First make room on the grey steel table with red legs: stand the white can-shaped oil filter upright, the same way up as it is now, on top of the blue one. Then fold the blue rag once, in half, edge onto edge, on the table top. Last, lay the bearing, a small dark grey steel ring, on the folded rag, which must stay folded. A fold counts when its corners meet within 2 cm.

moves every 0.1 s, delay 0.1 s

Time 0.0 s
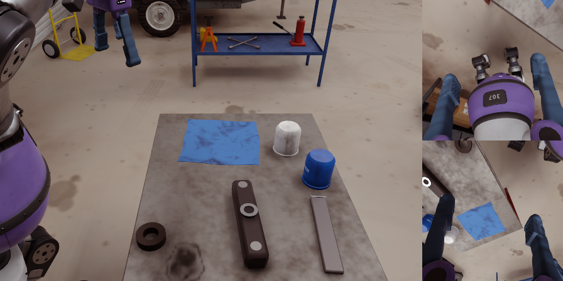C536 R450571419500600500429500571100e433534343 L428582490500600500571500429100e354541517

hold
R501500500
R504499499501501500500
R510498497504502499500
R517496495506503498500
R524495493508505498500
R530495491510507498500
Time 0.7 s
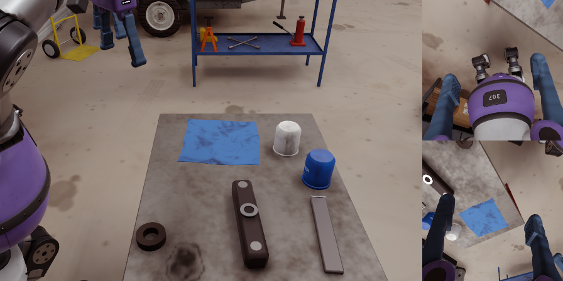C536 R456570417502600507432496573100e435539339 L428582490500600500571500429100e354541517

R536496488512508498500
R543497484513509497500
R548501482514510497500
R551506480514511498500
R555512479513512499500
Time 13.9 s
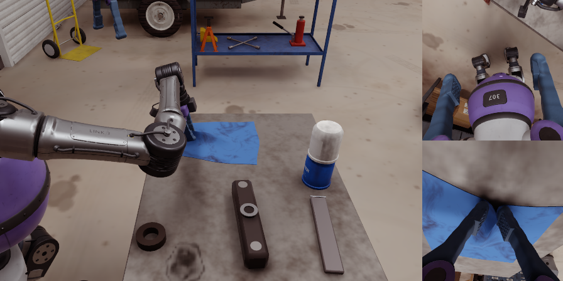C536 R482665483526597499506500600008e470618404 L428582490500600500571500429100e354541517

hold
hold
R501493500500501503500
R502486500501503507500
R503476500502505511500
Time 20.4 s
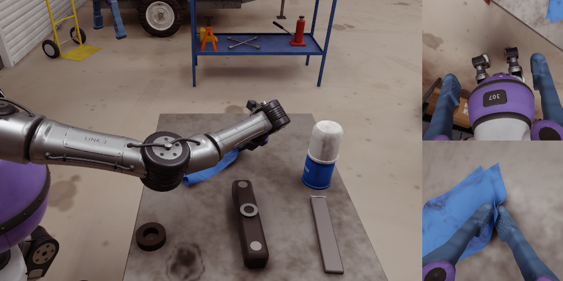C536 R517661465463578550590543501003e474613389 L428582490500600500571500429100e354541517

R502499499
hold
hold
hold
hold
R504492496
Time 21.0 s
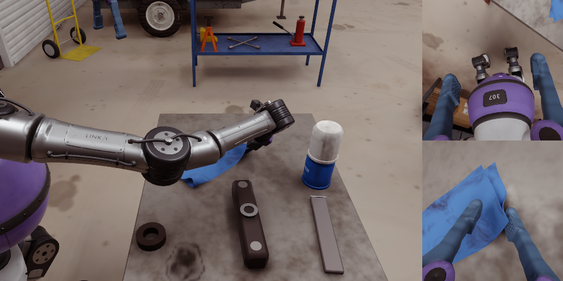C536 R518661465463578550591542500031e474612390 L428582490500600500571500429100e354541517

R508482493500500500511
R513471490
R513463488499501500527
R506460489498502499500
R497464490497504498493
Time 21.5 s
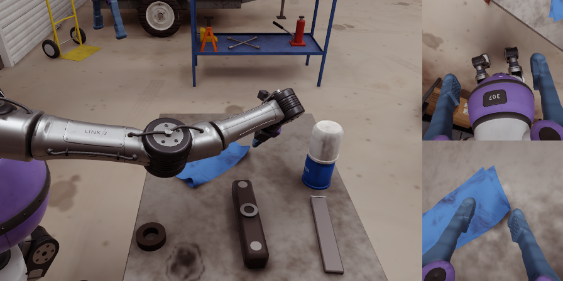C536 R523649461464579550591542499058e475606391 L428582490500600500571500429100e354541517

R486480491495507497500
R478496490493510496486
R471506488491512496500
R466508487491513496493
R464509486491514495500
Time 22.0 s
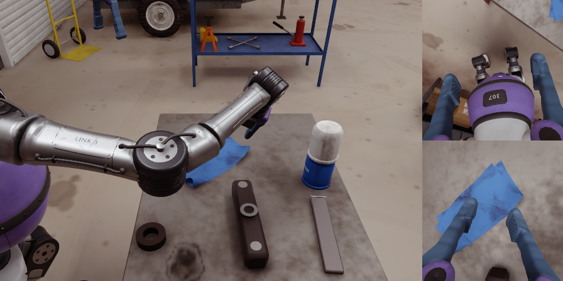C536 R515640455477586545592535481044e474604371 L428582490500600500571500429100e354541517

R464510486490514495493
R465510486490513495500
R465509486490513495492
R465509486490514496500e495493485
R465509486490514496495
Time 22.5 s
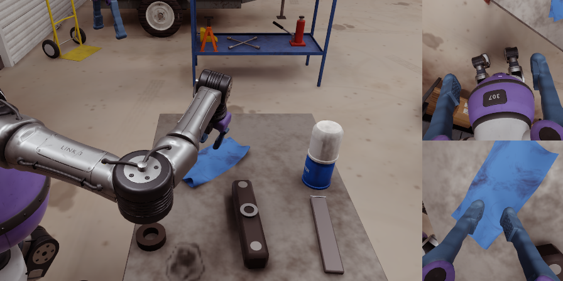C536 R493646447499595530585517450022e469600353 L428582490500600500571500429100e354541517

R467508487491513495500
R469508487491512495497
R475506490493510497500
R482504493495507498500
R490503496497504499500
